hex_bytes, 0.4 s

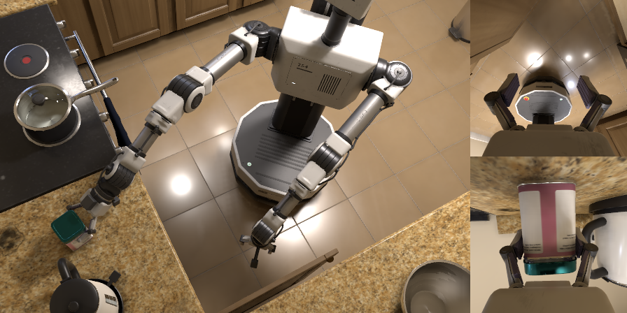R -379 1331 358, -63 45 -63, 70 -1 -71, 74. L 213 1684 400, 0 100 0, -96 0 29, 96. Camera 2317, 7 91 42, 100 -8 0

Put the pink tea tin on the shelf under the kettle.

8577F15B89847FA8BE6C7802801802800800800000
